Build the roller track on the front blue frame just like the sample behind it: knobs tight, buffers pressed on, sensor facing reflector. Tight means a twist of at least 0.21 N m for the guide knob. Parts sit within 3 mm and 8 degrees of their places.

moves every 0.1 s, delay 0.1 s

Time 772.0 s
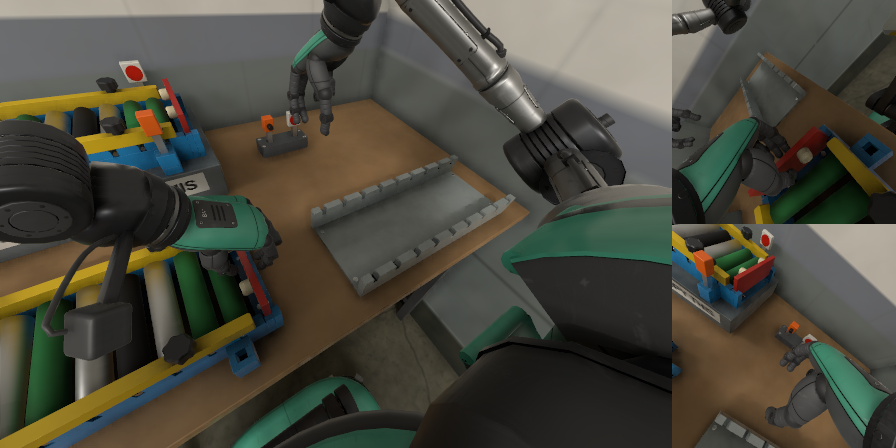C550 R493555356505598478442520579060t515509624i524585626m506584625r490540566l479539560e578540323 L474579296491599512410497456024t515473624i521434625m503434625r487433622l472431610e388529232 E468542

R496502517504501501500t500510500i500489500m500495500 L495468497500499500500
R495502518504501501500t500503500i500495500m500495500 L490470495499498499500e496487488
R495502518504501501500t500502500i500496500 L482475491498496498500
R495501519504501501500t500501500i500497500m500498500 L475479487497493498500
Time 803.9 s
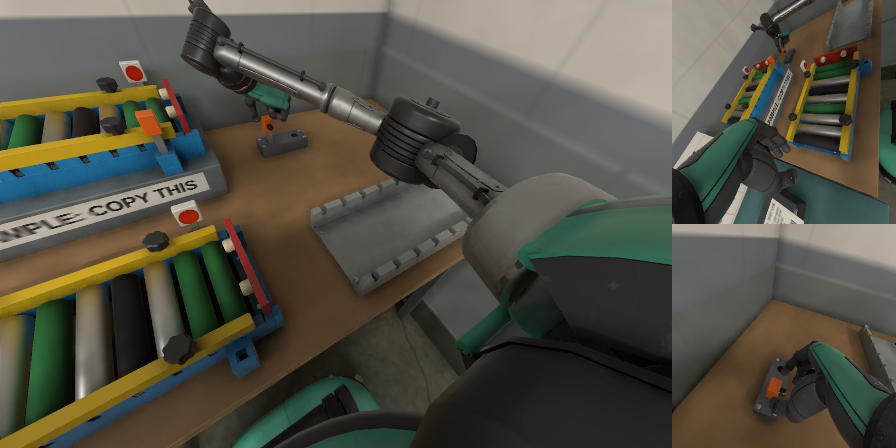C550 R465574392480591537586498551023t515521625i515573626m506544574r490540566l479539560e530544327 L384546232500600500477500403024t515473624i521434625m504434625r487433622l472431610e407536142 E468542

R499505502
R499505502
R499504502
R499503502
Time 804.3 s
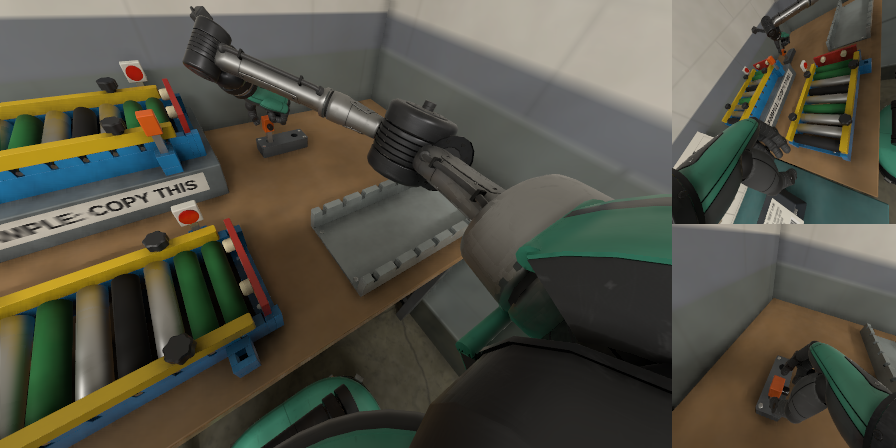C550 R465576393480591537586498551023t515521625i515573626m506544574r490540566l479539560e529545326 L384546232500600500477500403024t515473624i521434625m504434625r487433622l472431610e407536142 E468542

R499502501
hold
R500500500
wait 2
Rt500506500i500494500
hold
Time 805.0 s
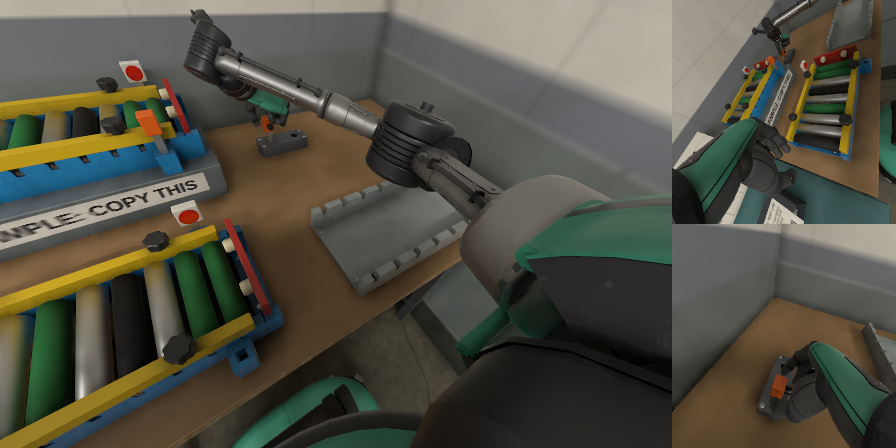C550 R464577394480591537586498551023t515521625i515573626m506544574r490540566l479539560e528545326 L384546232500600500477500403024t515473624i521434625m504434625r487433622l472431610e407536142 E468542

Rt500506500i500494500
Rt500505500i500494500
Rt500505500i500494500
Rt500505500i500493500
